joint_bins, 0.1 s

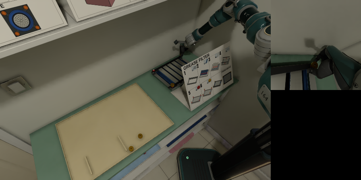R joints 68 96 -129 72 -132 26 -69, 188 -755 903, 0 1 -100, 5 -100 -1, 11, tips 19 26 125, 16 61 125, 7 45 63, -10 43 56, -22 41 51. Torso joints 859. Base. Camera 479 275 1649, 8 -65 -76, -100 -5 -7

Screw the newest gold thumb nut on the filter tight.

128 127 128 127 129 127 128 0 128 128 128 128 128 128 128 128 128 128 128 128 128 128 128 128 128 128 128
